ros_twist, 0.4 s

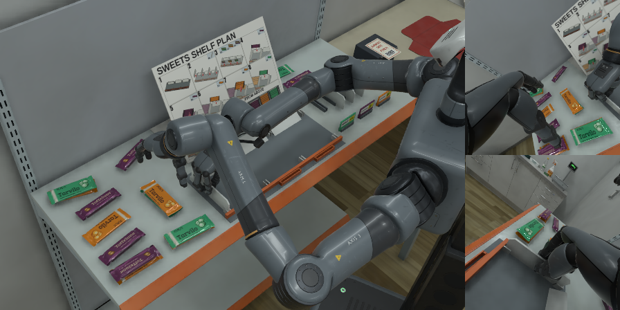R 565 167 43, 0 12 -99, 33 94 11, 3, tips 18 35 124, 24 54 126, 6 55 124, -14 43 56. L 599 313 252, 0 0 -100, -92 38 0, 96, tips 17 13 122, 29 -106 123, 6 -107 125, -18 -107 121. Base. Camera 119 1020 1194, 28 -63 -73, -90 -44 3

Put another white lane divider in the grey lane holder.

right_twist: {linear: {x: 0.000, y: 0.000, z: 0.000}, angular: {x: 0.00, y: 0.00, z: 0.00}}
right_gripper: {position: 0.023}
right_thumb: {thumb_x: -0.001, thumb_y: -0.017, thumb_z: -0.002}
right_index: {index_x: 0.004, index_y: 0.026, index_z: -0.003}
right_middle: {middle_x: 0.000, middle_y: 0.021, middle_z: 0.000}
right_ring: {ring_x: 0.000, ring_y: -0.008, ring_z: 0.021}
left_twist: {linear: {x: 0.000, y: 0.000, z: 0.000}, angular: {x: 0.00, y: 0.00, z: 0.00}}
left_gripper: {position: 0.096}
left_thumb: {thumb_x: 0.000, thumb_y: 0.000, thumb_z: 0.000}
left_index: {index_x: 0.000, index_y: 0.000, index_z: 0.000}
left_middle: {middle_x: 0.000, middle_y: 0.000, middle_z: 0.000}
left_ring: {ring_x: 0.000, ring_y: 0.000, ring_z: 0.000}
cmd_vel: {linear: {x: 0.000, y: 0.000}, angular: {z: 0.000}}
